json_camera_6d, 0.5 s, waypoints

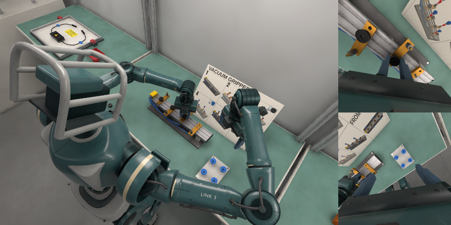R 238 82 750, 0 60 80, 33 75 -57, 110. L 84 18 1023, 0 61 79, 97 21 -16, 26. Base. Camera 923, 0 -60 -80
{"right": {"position": [0.238, 0.082, 0.750], "rotation": [0.944, -0.264, 0.201, 0.331, 0.754, -0.567], "gripper": 0.110}, "left": {"position": [0.084, 0.018, 1.023], "rotation": [0.262, -0.765, 0.589, 0.965, 0.210, -0.157], "gripper": 0.026}, "base": [0.000, 0.000, 0.000]}

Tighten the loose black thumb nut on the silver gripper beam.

{"right": {"position": [0.237, 0.082, 0.751], "rotation": [0.942, -0.269, 0.201, 0.336, 0.751, -0.569], "gripper": 0.110}, "left": {"position": [0.085, 0.018, 1.022], "rotation": [0.996, -0.073, 0.052, 0.090, 0.790, -0.606], "gripper": 0.000}, "base": [0.000, 0.000, 0.000]}
